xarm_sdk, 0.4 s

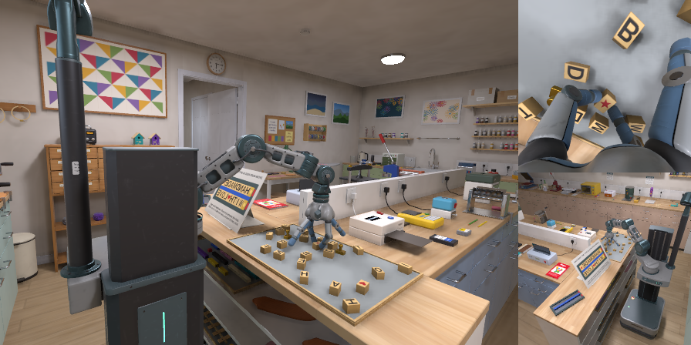R -241 -574 36, 0 0 -100, 98 -18 0, 21, tips 0 -20 158, 124 0 138, 0 21 158, -124 0 138. Base. Camera -852 180 417, 79 -60 -13, -60 -80 3
arm.set_servo_cartesian([-241.3, -573.7, 36.0, -179.9, 0.1, 79.8])
arm.set_gripper_position(114)
arm.move_thumb(0.0, -19.7, 157.7)
arm.move_index(123.7, 0.0, 137.9)
arm.move_middle(0.0, 20.7, 157.6)
arm.move_ring(-124.3, 0.0, 137.9)
base.move(0.0, 0.0, 0.0)

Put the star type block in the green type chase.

arm.set_servo_cartesian([-241.0, -573.4, 36.0, -179.9, 0.0, 79.8])
arm.set_gripper_position(32)
arm.move_thumb(0.0, -16.8, 156.6)
arm.move_index(117.0, 0.0, 144.0)
arm.move_middle(0.0, 15.6, 155.4)
arm.move_ring(-118.7, 0.0, 143.4)
